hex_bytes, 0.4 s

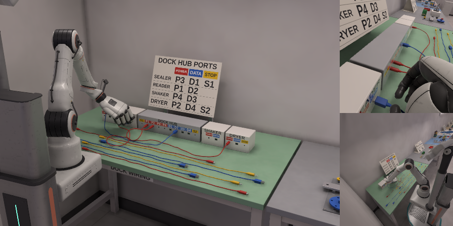R -256 781 1960, 21 91 37, 87 0 -50, 4, tips 24 48 155, 25 85 157, 9 61 105, -14 57 93, -30 56 85. Base. Camera 831, 0 35 94, 100 1 0

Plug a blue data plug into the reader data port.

7F980389D800800800FFF80E8127F38097E17F68008008007F3805806800800800800800800
